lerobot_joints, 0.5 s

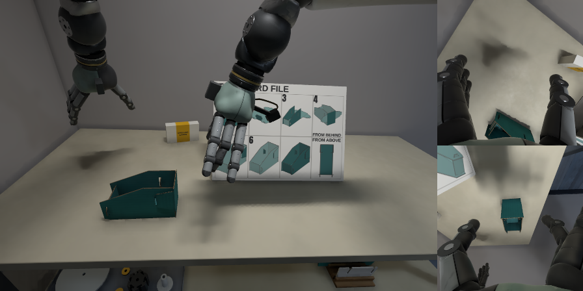R joints 103 23 -99 107 -63 7 8, 502 31 180, 8 33 -94, -98 20 -1, 102, tips 0 -60 145, 23 103 129, 0 59 146, -23 102 129. L joints 112 27 -126 71 -59 5 -117, 754 282 188, 41 12 -91, 29 -96 0, 126, tips 0 76 145, 23 -74 147, 0 -74 146, -23 -74 147. Torso joints 714. Base. Camera 148 141 409, 81 -28 -52, -30 -95 6
{"right_j1.pos": 103.1, "right_j2.pos": 23.2, "right_j3.pos": -98.5, "right_j4.pos": 106.9, "right_j5.pos": -63.5, "right_j6.pos": 7.5, "right_j7.pos": 8.2, "right_grip.pos": 81, "right_thumb_x.pos": 0.0, "right_thumb_y.pos": -60.4, "right_thumb_z.pos": 145.2, "right_index_x.pos": 23.0, "right_index_y.pos": 102.8, "right_index_z.pos": 129.0, "right_middle_x.pos": 0.0, "right_middle_y.pos": 58.8, "right_middle_z.pos": 146.4, "right_ring_x.pos": -23.0, "right_ring_y.pos": 102.5, "right_ring_z.pos": 129.4, "left_j1.pos": 112.1, "left_j2.pos": 26.8, "left_j3.pos": -126.2, "left_j4.pos": 71.0, "left_j5.pos": -58.8, "left_j6.pos": 4.8, "left_j7.pos": -117.5, "left_grip.pos": 100, "left_thumb_x.pos": 0.0, "left_thumb_y.pos": 76.1, "left_thumb_z.pos": 145.0, "left_index_x.pos": 23.0, "left_index_y.pos": -73.7, "left_index_z.pos": 146.9, "left_middle_x.pos": 0.0, "left_middle_y.pos": -73.9, "left_middle_z.pos": 146.4, "left_ring_x.pos": -23.0, "left_ring_y.pos": -74.3, "left_ring_z.pos": 146.7, "t1.pos": 714.1, "forward.pos": 0.0, "left.pos": 0.0, "turn_left.pos": 0.0}

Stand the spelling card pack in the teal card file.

{"right_j1.pos": 103.1, "right_j2.pos": 23.3, "right_j3.pos": -98.5, "right_j4.pos": 107.0, "right_j5.pos": -63.5, "right_j6.pos": 7.4, "right_j7.pos": 8.3, "right_grip.pos": 81, "right_thumb_x.pos": 0.0, "right_thumb_y.pos": -60.8, "right_thumb_z.pos": 145.1, "right_index_x.pos": 23.0, "right_index_y.pos": 102.7, "right_index_z.pos": 129.1, "right_middle_x.pos": 0.0, "right_middle_y.pos": 58.6, "right_middle_z.pos": 147.2, "right_ring_x.pos": -23.0, "right_ring_y.pos": 101.6, "right_ring_z.pos": 130.1, "left_j1.pos": 112.1, "left_j2.pos": 26.8, "left_j3.pos": -126.1, "left_j4.pos": 71.1, "left_j5.pos": -58.8, "left_j6.pos": 4.7, "left_j7.pos": -117.3, "left_grip.pos": 100, "left_thumb_x.pos": 0.0, "left_thumb_y.pos": 75.9, "left_thumb_z.pos": 145.0, "left_index_x.pos": 23.0, "left_index_y.pos": -73.6, "left_index_z.pos": 146.9, "left_middle_x.pos": 0.0, "left_middle_y.pos": -73.1, "left_middle_z.pos": 146.6, "left_ring_x.pos": -23.0, "left_ring_y.pos": -74.2, "left_ring_z.pos": 146.8, "t1.pos": 714.0, "forward.pos": 0.0, "left.pos": 0.1, "turn_left.pos": -9.5}
